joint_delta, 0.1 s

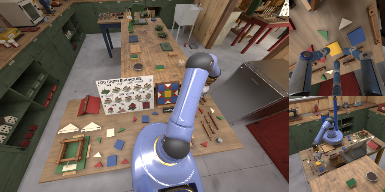R joints 22 46 -35 92 32 52 -10, 418 -360 100, 0 1 -100, 53 -85 -1, 40, tips 0 -29 147, 24 14 146, -25 14 147. Torso joints 594. Base. Head -8 55. Camera 11 141 768, 57 -8 -82, -14 -99 0

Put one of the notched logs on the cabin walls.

R555591481360535559621499t500499500i500500500m500500500 B500500500 E500500
